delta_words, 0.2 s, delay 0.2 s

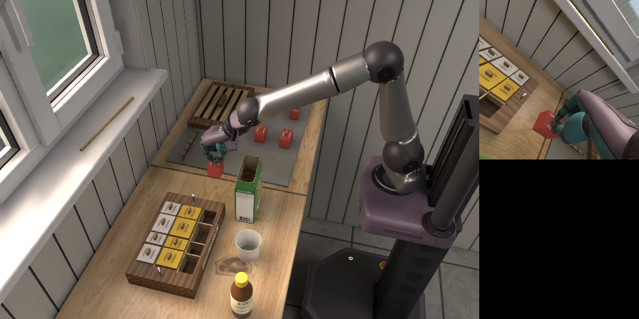R -81 878 923, 3 100 9, -97 0 26, 0, tips 16 38 124, 17 55 125, 7 45 63, -10 43 56, -22 42 51. Base. Camera 1052, 0 69 72, 100 1 0

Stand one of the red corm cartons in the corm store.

R left 19 down 21 near 127 tipaway 6 tipright 1t502510496i502489496m500499501r500499500l501499500
